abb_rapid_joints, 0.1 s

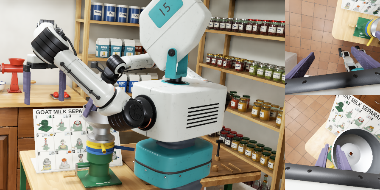R joints 114 4 -91 99 -97 84 86, 456 84 1123, 49 9 -87, 19 -98 0, 26. L joints -25 135 42 93 -49 94 -149, 426 310 1208, 0 0 -100, 0 -100 0, 128. Torso joints 407. Base. Camera -799 1010 1530, 70 -69 -20, -69 -72 8
T_ROB_R: MoveAbsJ [113.6,3.6,-91.1,99.1,-96.6,84.1,86.3], vmax, fine, tool0;
T_ROB_R: g_MoveTo 25.7;
T_ROB_L: MoveAbsJ [-25.2,135.4,41.6,93.1,-49.4,93.9,-149.3], vmax, fine, tool0;
T_ROB_L: g_MoveTo 128.0;
Set_torso [407.2];
Set_base [0.0,0.0,0.0];

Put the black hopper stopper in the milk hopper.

T_ROB_R: MoveAbsJ [114.7,3.6,-89.8,98.2,-95.2,85.3,85.3], vmax, fine, tool0;
